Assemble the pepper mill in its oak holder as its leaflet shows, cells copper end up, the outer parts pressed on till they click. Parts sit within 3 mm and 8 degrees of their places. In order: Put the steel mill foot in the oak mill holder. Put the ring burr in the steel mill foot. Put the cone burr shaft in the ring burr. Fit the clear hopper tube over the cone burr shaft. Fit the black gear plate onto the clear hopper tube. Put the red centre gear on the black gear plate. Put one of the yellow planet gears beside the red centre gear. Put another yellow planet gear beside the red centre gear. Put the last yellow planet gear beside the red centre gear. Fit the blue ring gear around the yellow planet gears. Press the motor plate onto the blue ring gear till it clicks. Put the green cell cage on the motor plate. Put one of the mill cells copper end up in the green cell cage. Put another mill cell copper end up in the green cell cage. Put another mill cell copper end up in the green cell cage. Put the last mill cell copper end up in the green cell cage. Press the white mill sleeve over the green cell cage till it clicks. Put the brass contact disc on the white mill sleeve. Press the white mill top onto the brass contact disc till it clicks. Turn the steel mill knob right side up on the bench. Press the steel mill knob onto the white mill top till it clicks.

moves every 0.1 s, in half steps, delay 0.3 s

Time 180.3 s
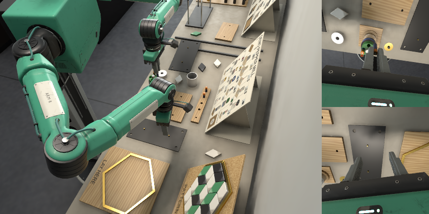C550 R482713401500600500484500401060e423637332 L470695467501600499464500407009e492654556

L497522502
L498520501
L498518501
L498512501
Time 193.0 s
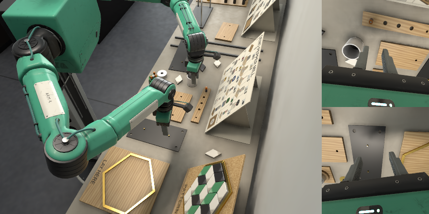C550 R482713401500600500484500401060e423637332 L517720471499600500464500407030e491657561

L514518503
hold
hold
hold
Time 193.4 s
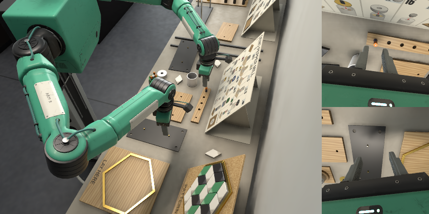C550 R482713401500600500484500401060e423637332 L528726472500600500464500407030e491658557

L495514503
L493532504
L493536504
L495528503
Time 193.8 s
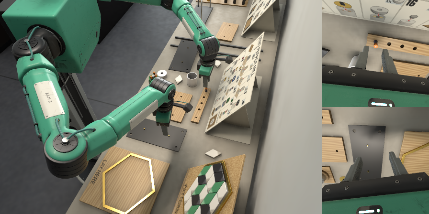C550 R482713401500600500484500401060e423637332 L528726472500600500464500407030e491659557

L498516504
hold
hold
L497498502500500500470
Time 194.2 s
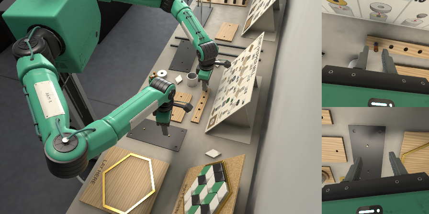C550 R482713401500600500484500401060e423637332 L527733472500600500464500407030e490662557

hold
hold
hold
hold
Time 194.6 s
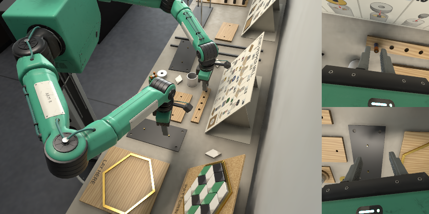C550 R482713401500600500484500401060e423637332 L527733472500600500464500407012e490662557

hold
L498476501
L498452501
L489428502e509466511
L471418502e510462515
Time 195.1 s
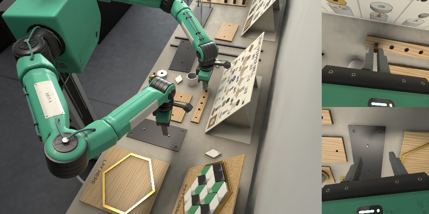C550 R482713401500600500484500401060e423637332 L527733472500600500464500407009e490662557

L442424505e505470523
L415438508e499482529
L403448506e498486527
L399452504
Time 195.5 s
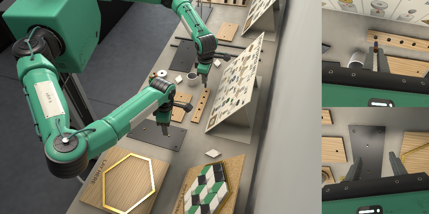C550 R482713401500600500484500401060e423637332 L525721472500600500464500407009e491656559

L397452505
L398450507
L398450507
L398454502e504488495
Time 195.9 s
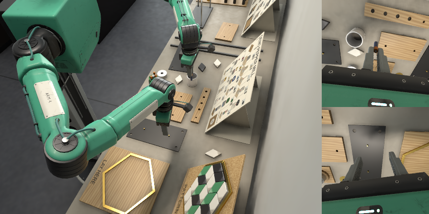C550 R481713401500600500484500401060e423637332 L506709473501600500464500407009e491653565

L400456501e506486487
L400456501
L402460502
L409468502
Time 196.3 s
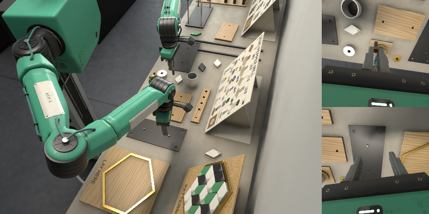C550 R482713401500600500484500401060e423637332 L486699474501600500464500407009e491651567

L434498503
L460528504
L479538504
L492530503
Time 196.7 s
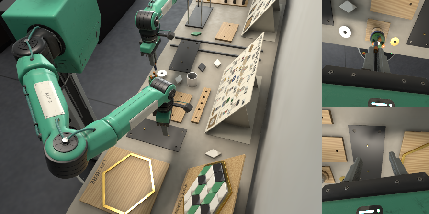C550 R482713401500600500484500401060e423637332 L466691475501600500464500407009e492649563

L498522504
L499520503
L498516504
L498512501
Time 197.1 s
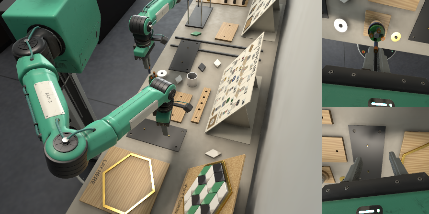C550 R482713401500600500484500401060e423637332 L461697475500600500464500407009e492653561

L498506501
hold
hold
hold
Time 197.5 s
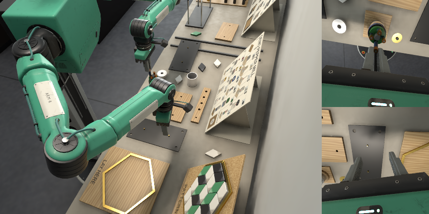C550 R482713401500600500484500401060e423637332 L461701475500600500464500407009e491655562

L499506506
L499512506
L498510504
hold
hold
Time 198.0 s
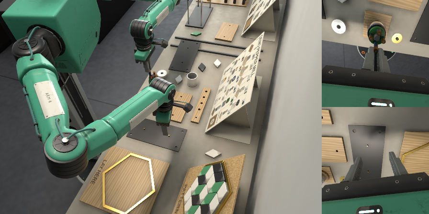C550 R482713401500600500484500401060e423637332 L461702475500600500464500407009e491656562

hold
L498508504
L498518504
L497522502
L496518500
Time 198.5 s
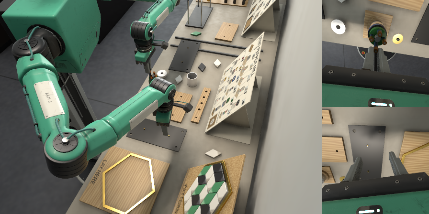C550 R482713401500600500484500401060e423637332 L461703475500600500464500407009e491656563

L496510500
hold
hold
L498498501500500500514
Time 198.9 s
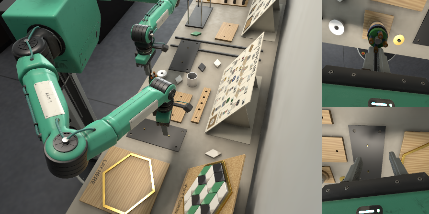C550 R482713401500600500484500401060e423637332 L461707475500600500464500407009e490659563

L499498503500500500506
hold
hold
hold
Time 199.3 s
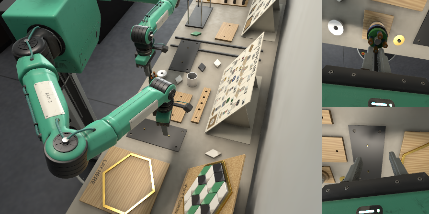C550 R482713401500600500484500401060e423637332 L461708475500600500464500407020e490659563

L497500502
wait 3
L499474503
L507452503e510468501
L532446510
L561464519500500500540
